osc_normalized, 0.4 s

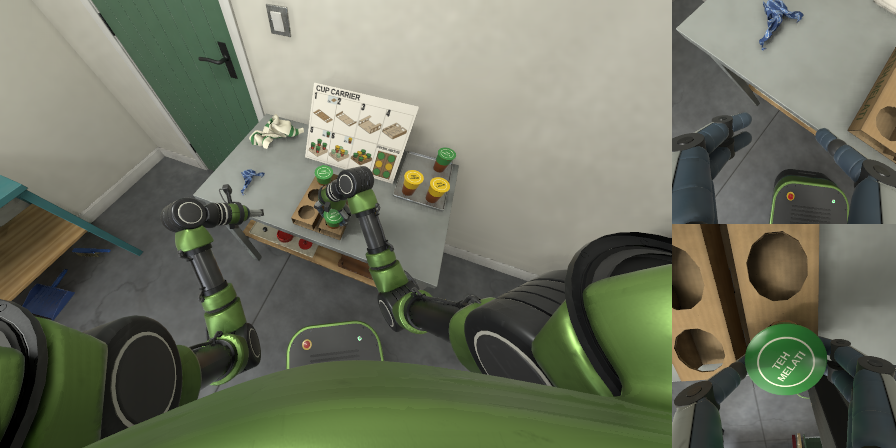R 517 -40 857, 1 -2 -100, -46 -89 1, 56, tips 0 -36 145, 12 39 147, -12 36 146. L 527 252 900, 50 3 -87, 5 -100 0, 69, tips 0 44 144, 12 -43 145, -12 -42 145. Base. Head -6 60. Camera 100 -6 1536, 50 -5 -87, -10 -99 0

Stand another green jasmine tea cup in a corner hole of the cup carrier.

[-0.002, 0.005, 0.011, 0.000, 0.000, 0.000, 0.08, 0.000, -0.112, 0.019, 0.000, 0.110, 0.013, 0.000, 0.088, 0.012, 0.000, 0.000, 0.000, 0.000, 0.000, 0.000, -0.10, 0.000, 0.000, 0.000, 0.000, 0.000, 0.000, 0.000, 0.000, 0.000, 0.000, 0.000, 0.000, 0.000, 0.000]
